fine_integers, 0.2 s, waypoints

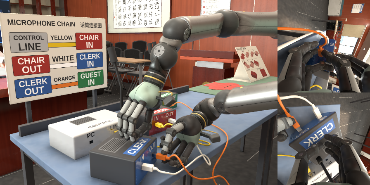R 814 -39 876, 46 19 -87, 79 37 49, 3, tips 0 -11 145, 23 10 147, 0 10 147, -23 10 147. L 730 -5 831, 84 46 -29, 27 12 96, 7, tips 0 2 141, 23 -23 147, 0 -22 148, -23 19 112. Base. Camera 977 561 1135, -28 -93 -22, -96 29 0
81401,-3868,87631,14938,23474,5988,345,0,-1098,14455,2303,994,14678,0,1017,14687,-2303,994,14678,72996,-454,83107,11118,18255,13668,672,0,237,14053,2303,-2316,14692,0,-2204,14849,-2303,1927,11220,0,0,0

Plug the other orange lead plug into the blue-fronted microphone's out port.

81410,-3892,86628,14937,23512,5912,1674,0,-2465,14864,2303,1021,14689,0,1020,14689,-2303,1021,14689,73041,-332,83044,11113,18251,13651,0,0,-413,13715,2303,-2314,14706,0,-913,14517,-2303,1897,11190,-5,-6,2
